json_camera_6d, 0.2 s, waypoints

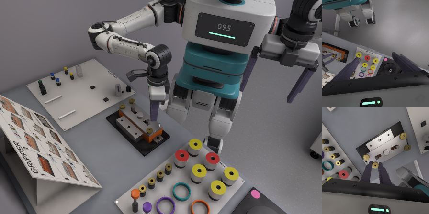R -28 30 886, -8 70 71, -10 -72 69, 24. L 314 -45 700, -8 70 71, 95 26 -15, 128. Base. Camera 1613, 8 -70 -71
{"right": {"position": [-0.028, 0.030, 0.886], "rotation": [-0.992, 0.013, -0.127, -0.098, -0.716, 0.691], "gripper": 0.024}, "left": {"position": [0.314, -0.045, 0.700], "rotation": [0.291, -0.661, 0.691, 0.954, 0.258, -0.154], "gripper": 0.128}, "base": [0.000, 0.000, 0.000]}

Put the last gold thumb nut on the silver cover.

{"right": {"position": [-0.009, 0.043, 0.890], "rotation": [-0.974, 0.091, -0.207, -0.210, -0.704, 0.678], "gripper": 0.000}, "left": {"position": [0.314, -0.045, 0.701], "rotation": [0.291, -0.662, 0.691, 0.954, 0.259, -0.153], "gripper": 0.128}, "base": [0.000, 0.000, 0.000]}
